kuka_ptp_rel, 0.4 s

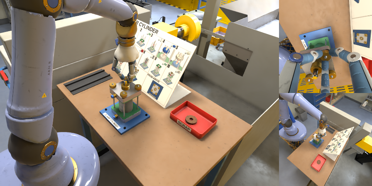R joints -15 14 -3 103 1 63 62, 471 93 164, -1 0 -100, 63 -77 -1, 19, tips 0 -16 145, 17 8 146, -16 8 146. Torso joints 503. Base. Camera 1 -407 646, 57 52 -64, 69 -72 3

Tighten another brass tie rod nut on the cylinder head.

PTP_REL {A1 0.05, A2 0.00, A3 -0.08, A4 -0.03, A5 0.04, A6 0.05, A7 0.35}
GRIP(24.8)
SET_thumb({thumb_x 0.0, thumb_y -13.6, thumb_z 5.6})
SET_index({index_x 20.8, index_y 9.5, index_z 10.0})
SET_middle({middle_x -19.0, middle_y 10.6, middle_z 9.8})
